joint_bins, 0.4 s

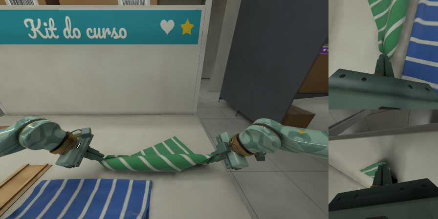R joints 124 59 -111 118 -105 55 -51, 559 -188 847, 33 42 -84, -93 0 -37, 2. L joints 111 70 -94 115 -103 66 111, 558 256 857, 34 -42 -84, -93 0 -37, 2. Torso joints 158. Base. Head 0 26. Camera 245 0 1220, 90 0 -44, 0 -100 0

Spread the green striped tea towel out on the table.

122 131 125 136 119 124 137 2 120 133 125 136 123 121 135 1 128 128 128 128 128 128
